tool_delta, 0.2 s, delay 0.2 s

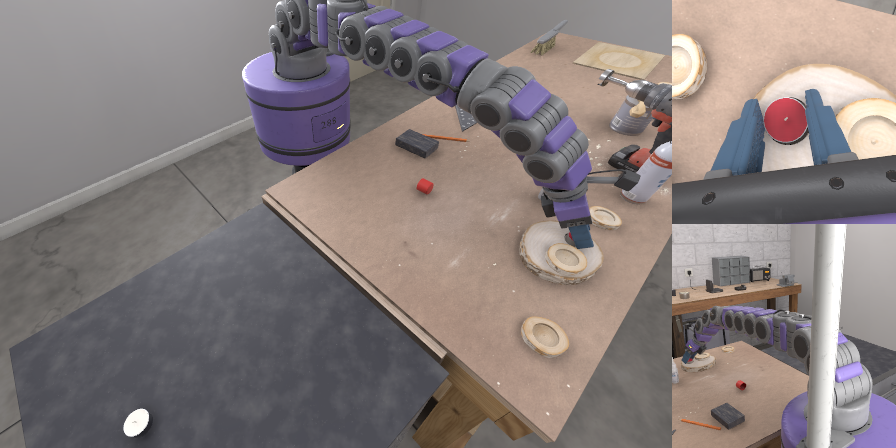R 490 525 428, 54 81 -21, -35 0 -94, 37. Base. Camera 1469, -3 74 67, 100 4 0

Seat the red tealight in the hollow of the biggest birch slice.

R500501500500500500498 B500500500
